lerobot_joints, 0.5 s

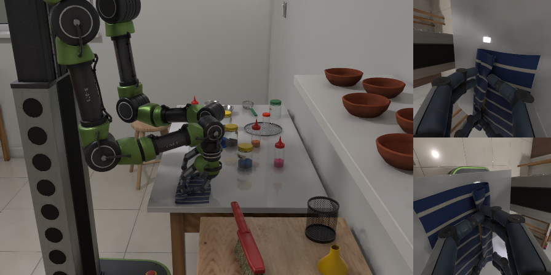R joints -24 -1 101 -1 -98 -157, 342 -68 24, -62 -1 -79, -79 -1 62, 0, tips 0 -4 143, 12 5 146, -12 3 145. L joints -26 -1 102 -1 -98 -153, 340 51 31, -61 -1 -79, 79 1 -61, 17, tips 0 18 146, 12 -16 147, -12 -16 147. Torso joints 618. Base. Camera 507 -1347 728, -7 93 -37, 100 7 -1
{"right_j1.pos": -24.4, "right_j2.pos": -0.9, "right_j3.pos": 100.6, "right_j4.pos": -1.0, "right_j5.pos": -97.8, "right_j6.pos": -156.7, "right_grip.pos": 0, "right_thumb_x.pos": 0.0, "right_thumb_y.pos": -3.9, "right_thumb_z.pos": 143.2, "right_index_x.pos": 11.5, "right_index_y.pos": 5.4, "right_index_z.pos": 145.6, "right_middle_x.pos": -11.5, "right_middle_y.pos": 3.3, "right_middle_z.pos": 144.7, "left_j1.pos": -26.5, "left_j2.pos": -0.6, "left_j3.pos": 101.5, "left_j4.pos": -1.2, "left_j5.pos": -98.5, "left_j6.pos": -152.6, "left_grip.pos": 13, "left_thumb_x.pos": 0.0, "left_thumb_y.pos": 17.6, "left_thumb_z.pos": 145.8, "left_index_x.pos": 11.5, "left_index_y.pos": -15.8, "left_index_z.pos": 146.7, "left_middle_x.pos": -11.5, "left_middle_y.pos": -16.1, "left_middle_z.pos": 146.8, "t1.pos": 617.7, "forward.pos": 0.0, "left.pos": 0.0, "turn_left.pos": 0.0}

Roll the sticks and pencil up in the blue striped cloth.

{"right_j1.pos": -24.4, "right_j2.pos": -0.9, "right_j3.pos": 100.6, "right_j4.pos": -1.0, "right_j5.pos": -97.8, "right_j6.pos": -156.7, "right_grip.pos": 0, "right_thumb_x.pos": 0.0, "right_thumb_y.pos": 3.1, "right_thumb_z.pos": 139.7, "right_index_x.pos": 11.5, "right_index_y.pos": -1.4, "right_index_z.pos": 142.8, "right_middle_x.pos": -11.5, "right_middle_y.pos": -1.2, "right_middle_z.pos": 142.0, "left_j1.pos": -27.8, "left_j2.pos": -2.9, "left_j3.pos": 105.9, "left_j4.pos": -3.2, "left_j5.pos": -96.1, "left_j6.pos": -152.1, "left_grip.pos": 24, "left_thumb_x.pos": 0.0, "left_thumb_y.pos": 24.7, "left_thumb_z.pos": 145.5, "left_index_x.pos": 11.5, "left_index_y.pos": -23.5, "left_index_z.pos": 146.5, "left_middle_x.pos": -11.5, "left_middle_y.pos": -23.1, "left_middle_z.pos": 146.5, "t1.pos": 617.7, "forward.pos": 0.0, "left.pos": -0.1, "turn_left.pos": 0.0}
